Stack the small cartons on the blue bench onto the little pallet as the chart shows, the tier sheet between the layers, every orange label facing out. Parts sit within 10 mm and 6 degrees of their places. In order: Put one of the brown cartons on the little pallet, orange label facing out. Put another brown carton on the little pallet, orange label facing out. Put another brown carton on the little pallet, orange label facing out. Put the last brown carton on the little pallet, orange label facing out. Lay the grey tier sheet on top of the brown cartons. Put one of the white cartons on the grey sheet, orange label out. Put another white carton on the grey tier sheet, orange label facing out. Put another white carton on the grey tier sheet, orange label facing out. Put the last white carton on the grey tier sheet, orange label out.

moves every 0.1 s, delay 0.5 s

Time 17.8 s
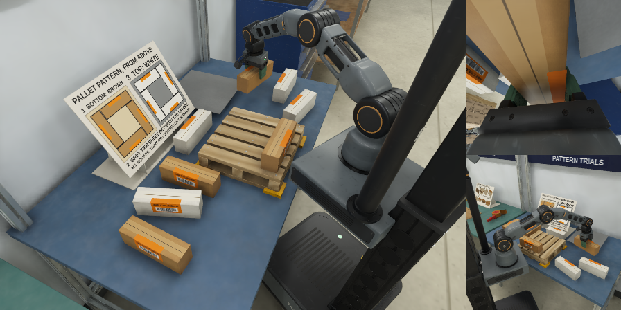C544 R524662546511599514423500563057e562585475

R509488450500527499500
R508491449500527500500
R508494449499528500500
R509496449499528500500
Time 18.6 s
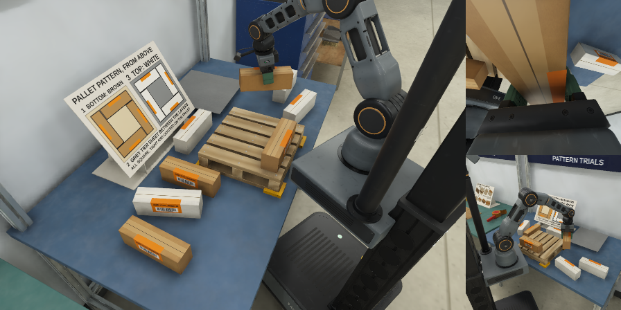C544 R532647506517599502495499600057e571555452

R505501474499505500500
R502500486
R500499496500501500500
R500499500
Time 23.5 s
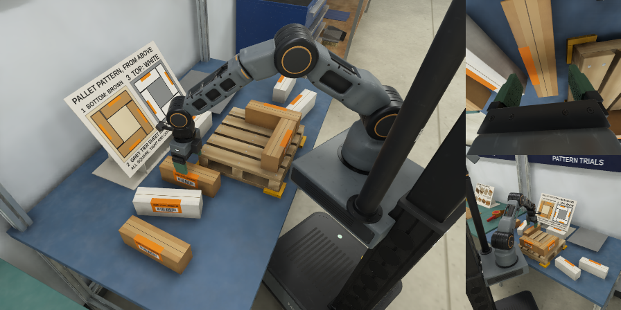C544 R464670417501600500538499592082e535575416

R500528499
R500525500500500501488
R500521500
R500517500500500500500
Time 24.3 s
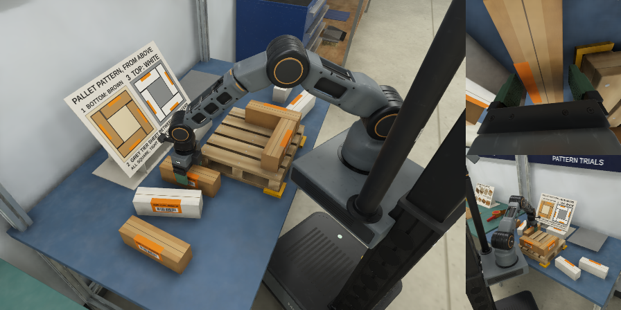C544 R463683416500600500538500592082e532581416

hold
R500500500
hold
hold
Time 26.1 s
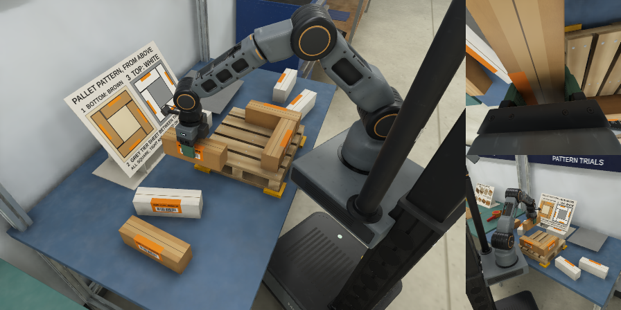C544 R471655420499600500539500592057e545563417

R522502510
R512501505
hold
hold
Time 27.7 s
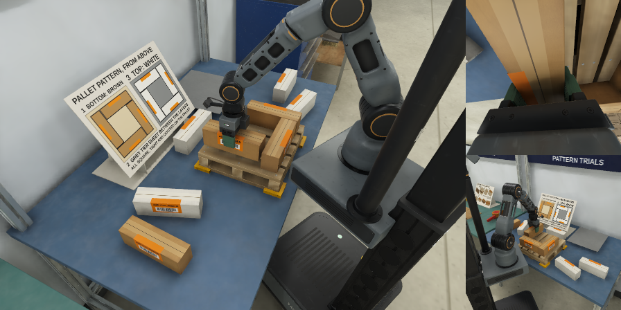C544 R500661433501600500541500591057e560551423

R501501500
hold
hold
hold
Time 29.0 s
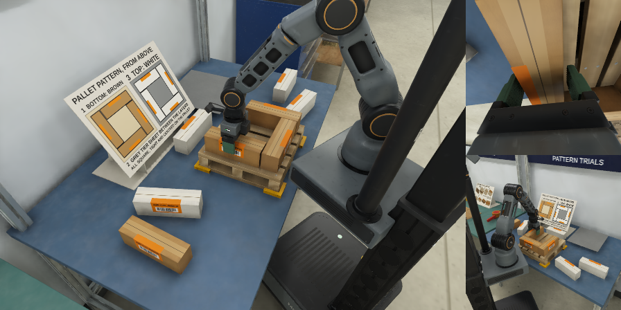C544 R500662433500600500541500591076e558553423

R467504456502501506500
R467506456502501506500
R467508456502501506500
R467510456502501506500
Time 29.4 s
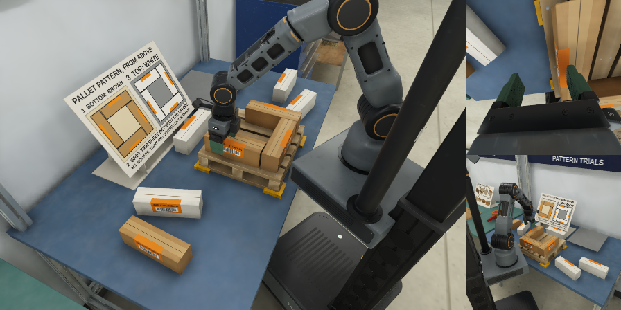C544 R492653421497600502541500591076e561551417

R467512456503500506500
R468513456503500506500
R468514457502501506500
R468515458502501506500
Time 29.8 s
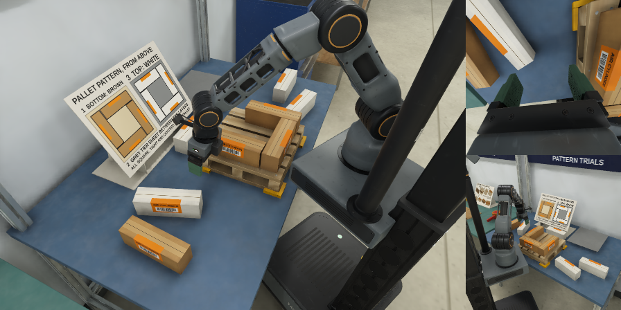C544 R476654399487599507543500590082e553556408

R468516458502501506500
R470518461502500505500
R474518466502500504500
R480515473
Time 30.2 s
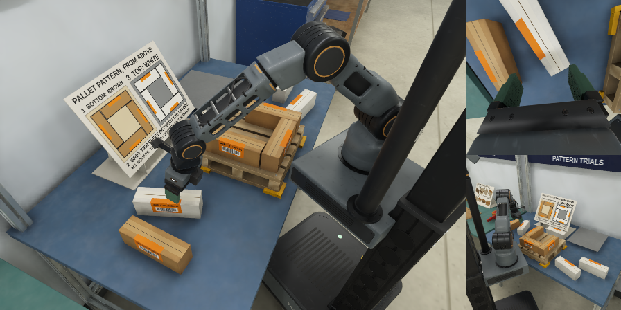C544 R463659379479597511544499590082e544567398

R485512481
R492507490
hold
hold
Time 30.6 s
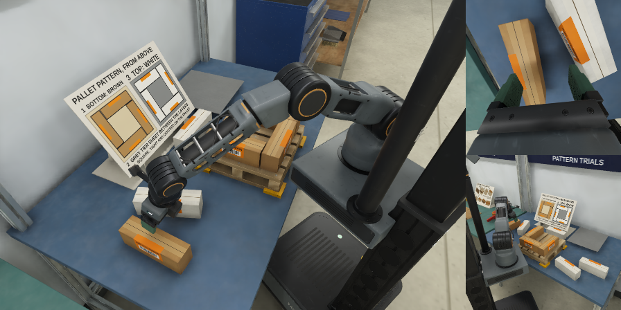C544 R450667361473595514545500589082e536584387

hold
hold
hold
R500512500
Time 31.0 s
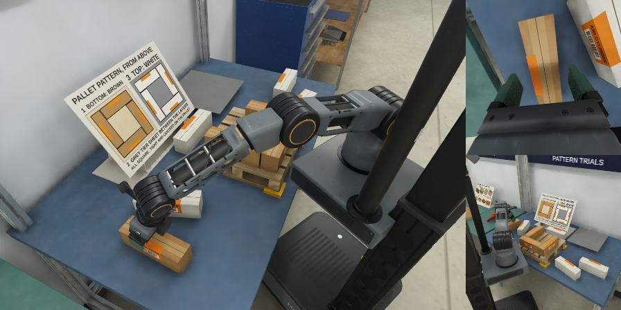C544 R445671354472595515546500589082e532599382

R500523501
R500527501
R500525500500500500488
R500521500
R500517500
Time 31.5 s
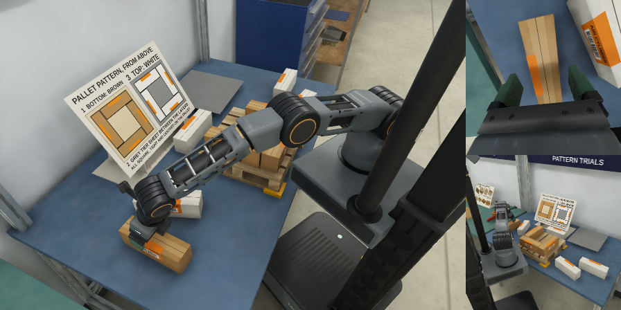C544 R445671354471595515545500589082e532599382

R500509500
hold
hold
R500499500500500500477
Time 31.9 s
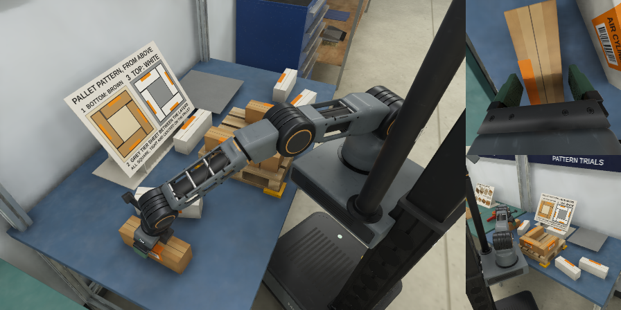C544 R445683354472595515545500589082e531605382

hold
hold
R501500501
hold
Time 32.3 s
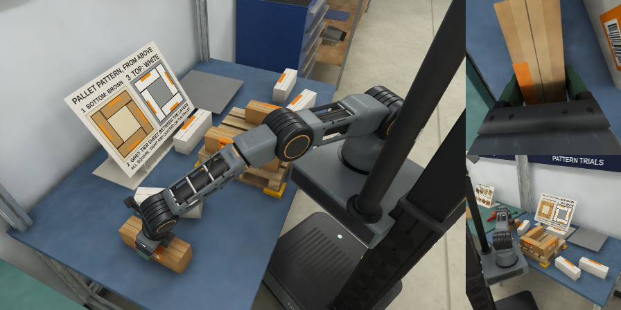C544 R445686354471595515545500589070e531609381

hold
R500500500
hold
hold
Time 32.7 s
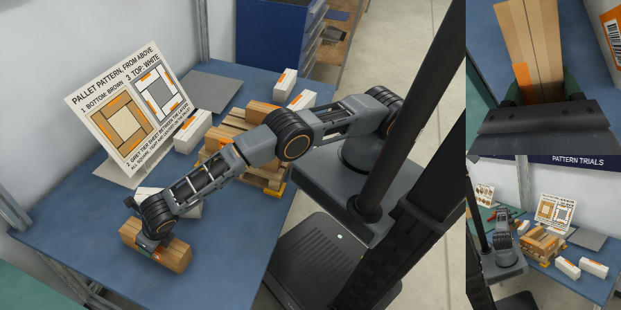C544 R445686354471595515545500589057e531609381

R500485501
R501469502500501500500
R504455508500504501500
R508451516500508500500
R511452525500512500500
R515457532500515500500
R518464538500517500500
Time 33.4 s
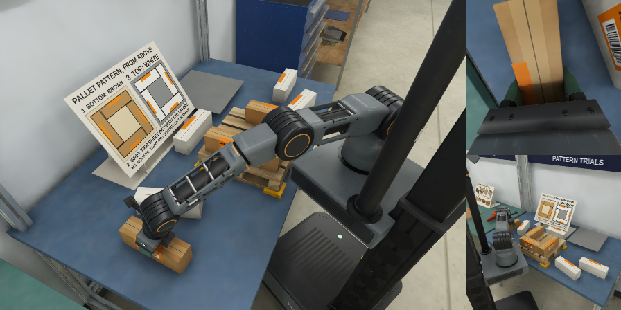C544 R445686354472595515545500589057e531607382

R519468542500518500500
R521473544500519500500
R522476546501519500500
R522480547501519499500
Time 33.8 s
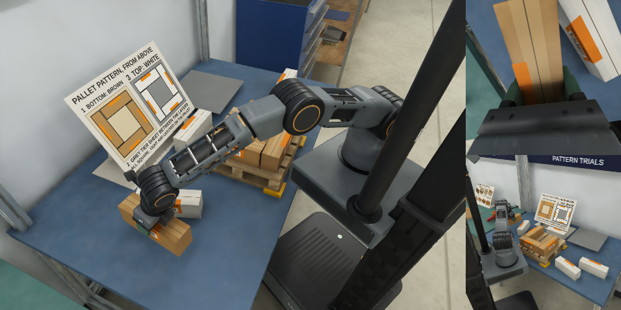C544 R448665361473595518555500583057e534589385

R522482547500519499500
R523484548500518500500
R523486549500518500500
R523489549500519500500
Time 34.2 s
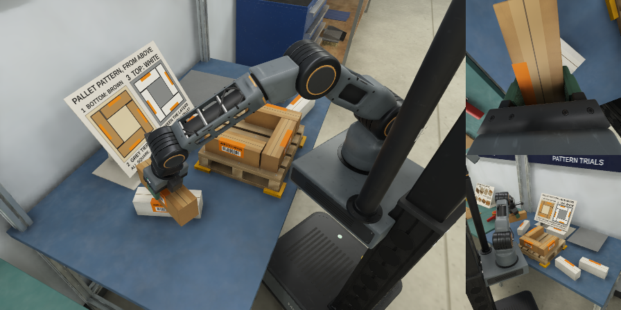C544 R456651379478595524575501566057e541572394

R523491549500519500500
R524492549501519500500
R524493549501518500500
R523495549500518500500
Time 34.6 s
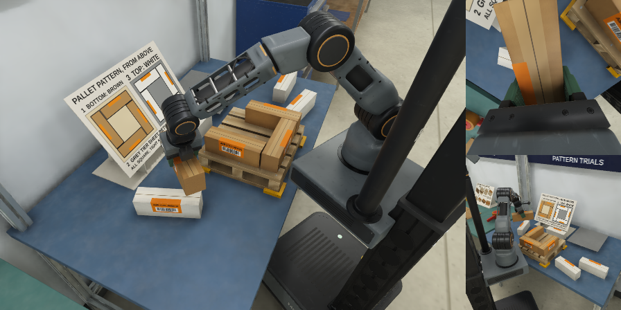C544 R464644397485595529589500545057e548562403

R523497550500519499500
R524499550500519499500
R523501549500518500500
R523504548501517500500
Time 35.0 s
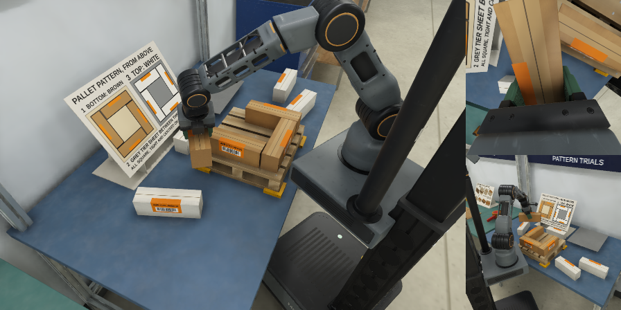C544 R473640419494595531598500519057e553555412

R523506547501516500500
R521509544500513500500
R518511539500508500500
R514511531500504500500
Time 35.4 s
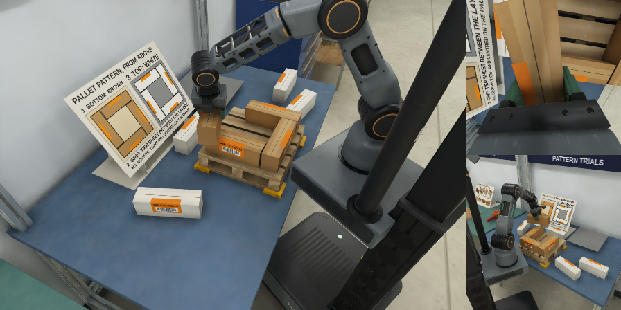C544 R484639444504595532599500487057e557553420

R510509522500502500500
R505504511
hold
R500499500
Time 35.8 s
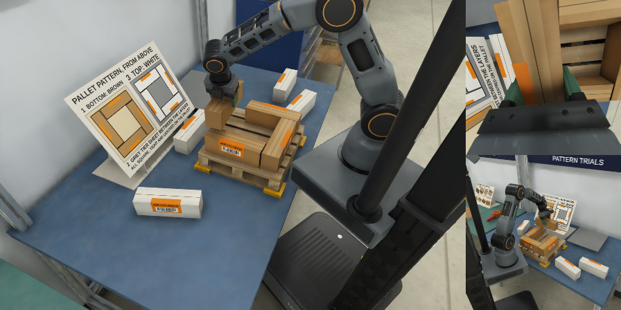C544 R494642464512595530593500464057e559553428

hold
R500500500
R500508500
R501518500
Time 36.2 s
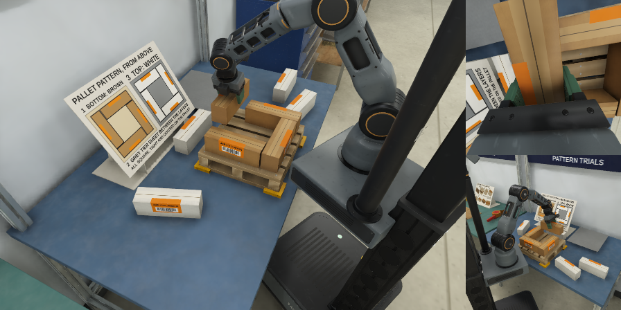C544 R498646475513595529592500460057e559554433

R501524500500501500500
R501525499
R501523498
R501520498
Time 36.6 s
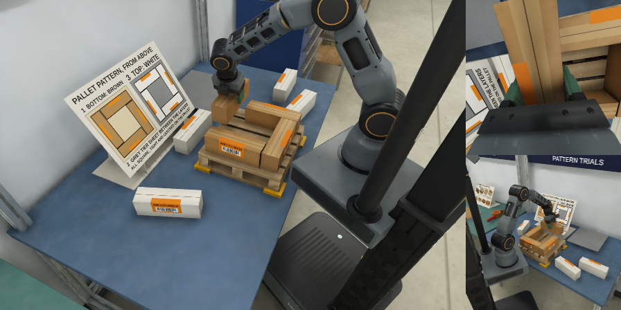C544 R498646475513595529592500460057e558554433

R501517498
R501514497
R501511498
R501509498500500500519
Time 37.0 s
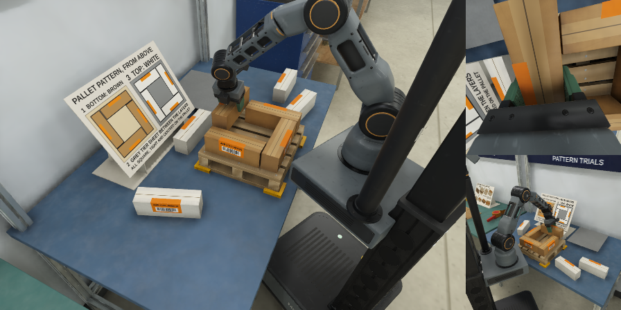C544 R498656475513595529591500459057e554558435

R501505499
hold
hold
hold
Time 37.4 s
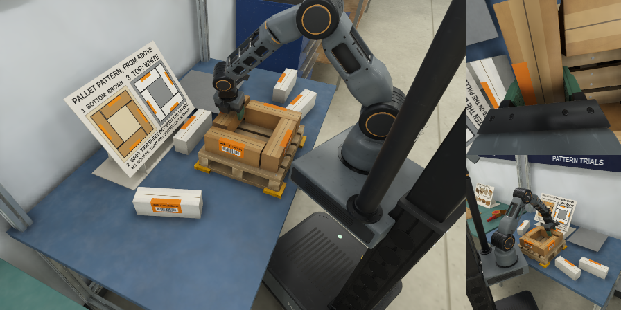C544 R498665474513595529591500459057e551561436

hold
hold
hold
R500481500
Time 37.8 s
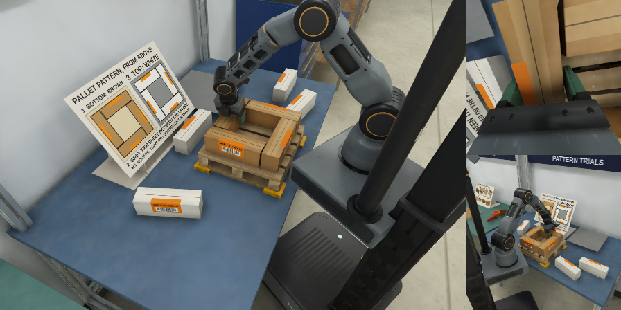C544 R499667473513595529591500459069e550562436

R500463502
R502459512499500504500
R505466524497499508460
R507480535491496511460
R507493541486494514460
R506503543485494518500
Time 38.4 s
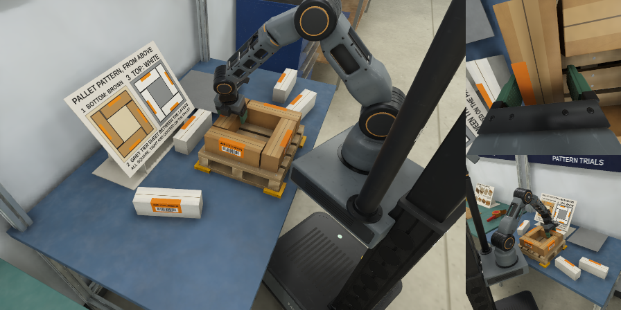C544 R499664474513595529591500459076e551560435

R505507541487495521500
R503510540491496523461
R501512540494497525500
R500515540498500526500
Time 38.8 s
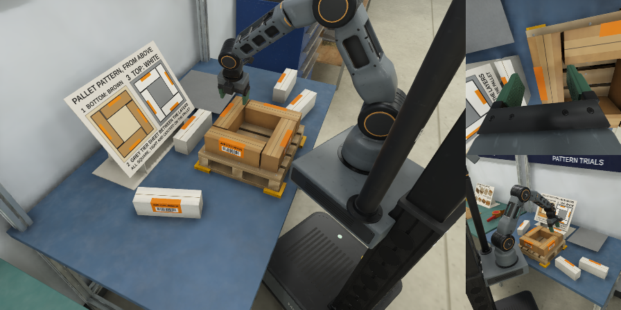C544 R500650483502597523592507462076e561554437

R500517541503502525500
R499519540508505524500
R498521540511508522500
R499524538514510517500
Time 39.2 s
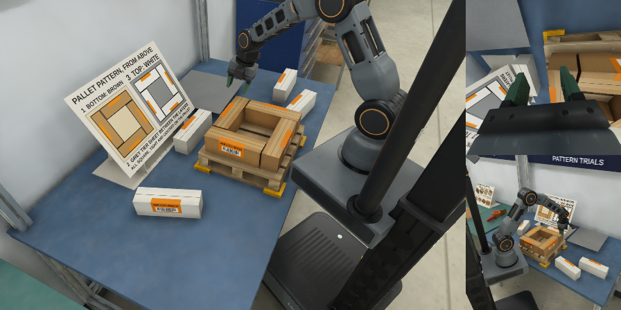C544 R502652501472596502590527466051e566557450

R498526535515512513500
R498527531515514509500
R498527526514514505500
R499525518509511502500
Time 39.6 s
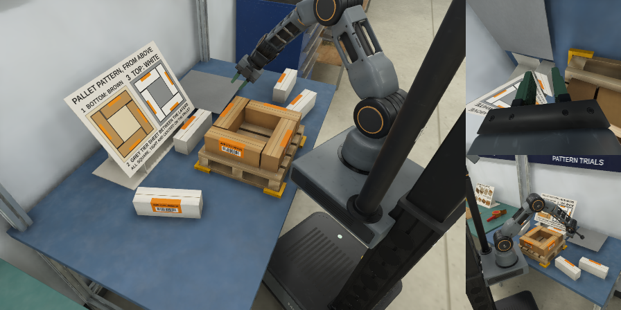C544 R502658517442582503576555465030e569565463

R498521511504507500500
R498513505502504500500
R498505501
hold
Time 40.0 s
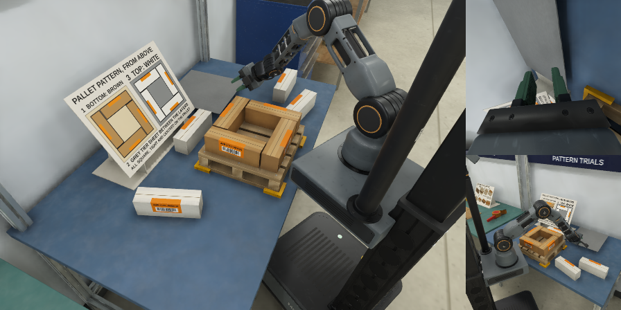C544 R501669534427562528554578467030e567576472

hold
R498508501
R497514503
R496516503
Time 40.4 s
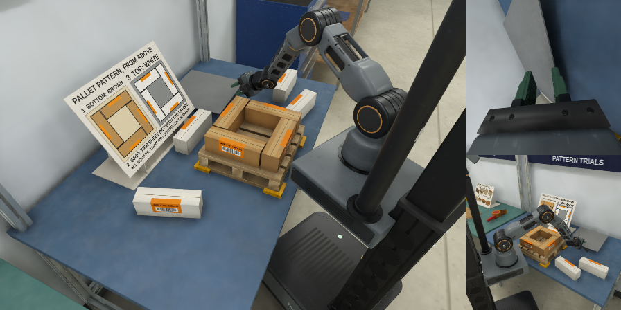C544 R501679541431556546547583469030e563584475

R497513503
R497510503
R497508502
R497504501
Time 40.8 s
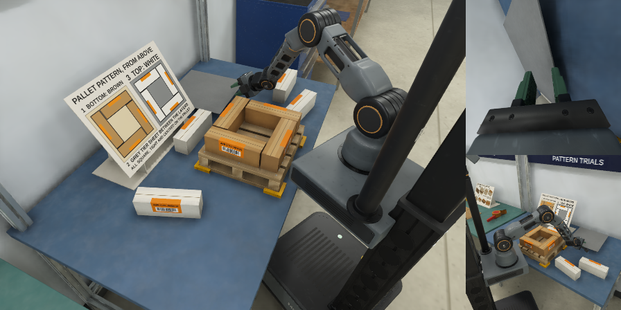C544 R500681542431556546547583469030e563585475

hold
hold
R500499500500500500470
hold
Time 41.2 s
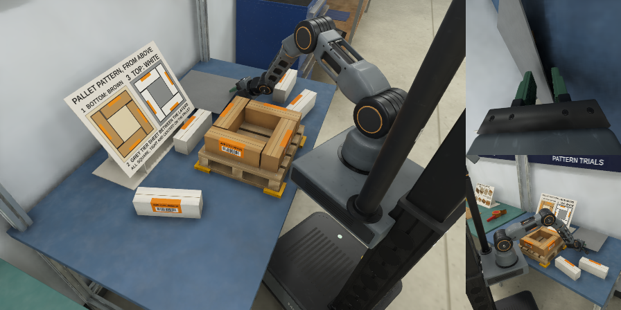C544 R498687543431556546547583469030e561591477

hold
hold
hold
hold
hold
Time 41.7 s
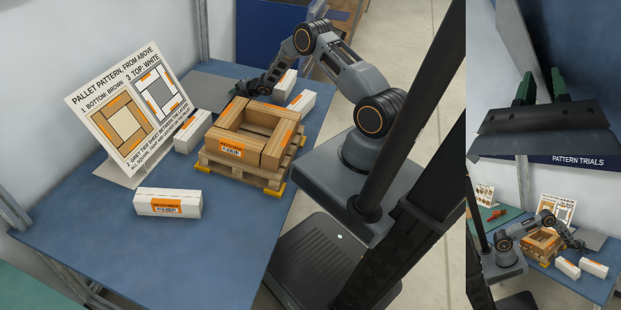C544 R498688543431556546547583469030e561592477

hold
hold
hold
R500492501500500501500
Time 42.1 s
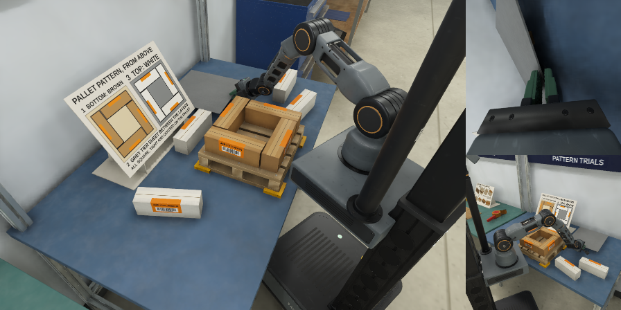C544 R498687543431556546547583470009e561592477

R498483501501500503500
R497475501503500504500
R496470501504500505500
R495464502504500507500
R497461502505500508500
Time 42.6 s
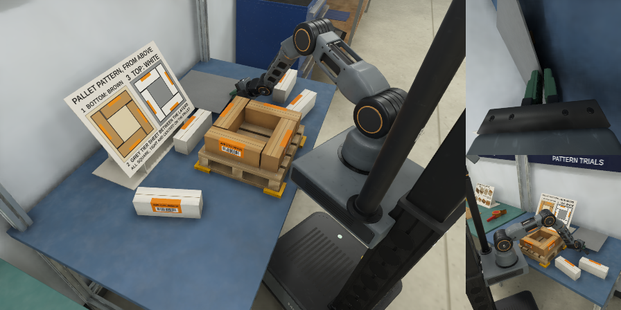C544 R498687543430555546546583470008e561592477

R504461501505500508500
R514463500506500509500
R529468500507498511500
R541474499508496512500
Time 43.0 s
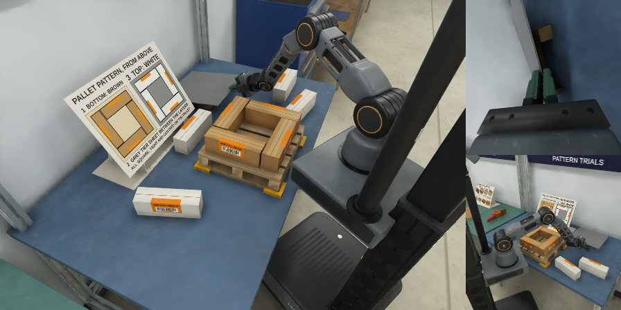C544 R496677544427548548540588474005e562587476

R546480497508492512500
R544483492507488511500
R540486487504484509500
R536488483503481508500
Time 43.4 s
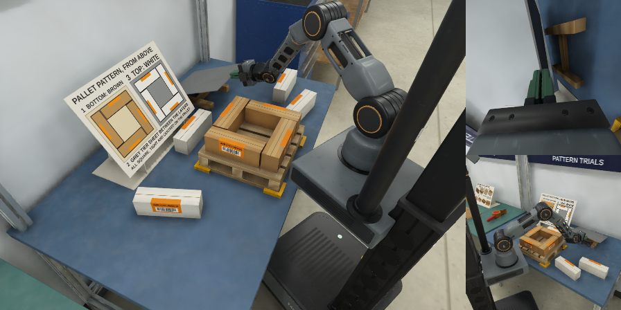C544 R499660544421534552528594481002e566578473

R530490478502480507500
R525492473501480505500
R519493469501480504500
R513495468501479503500
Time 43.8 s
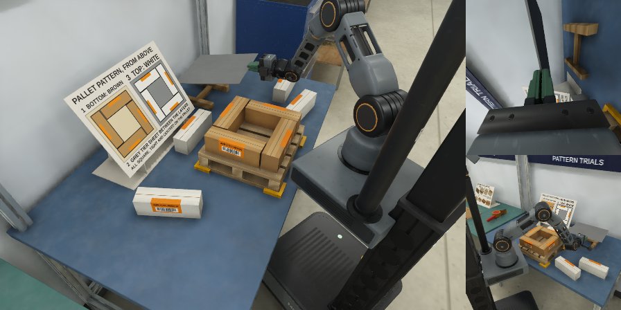C544 R517651543412514545513599494002e579573476

R507497467500479502500
R503499467500479502500
R500500468500479501500
R497501469500479500500
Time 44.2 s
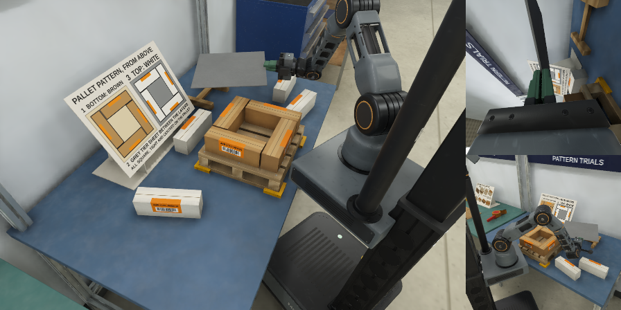C544 R531646534402504518504600499002e589573479

R495502469500479500500
R494503471499479501500
R494504474499480501500
R493505475500480500500
